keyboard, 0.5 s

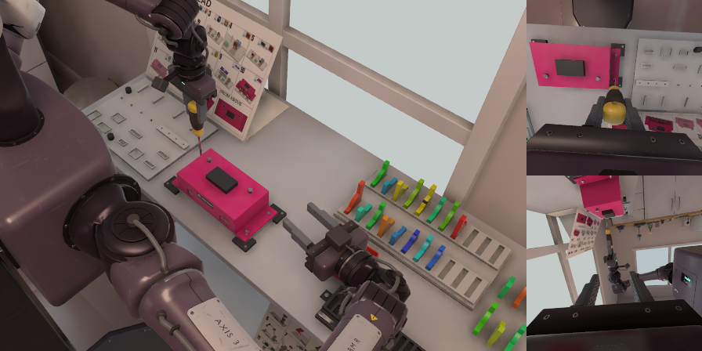R 69 801 554, -62 6 78, -78 -4 -62, 50. L -157 841 876, 0 100 0, -70 0 71, 31. Base. Camera 1038, 0 77 63, 100 0 0

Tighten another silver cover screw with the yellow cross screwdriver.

L> f5 s1 e6 x31
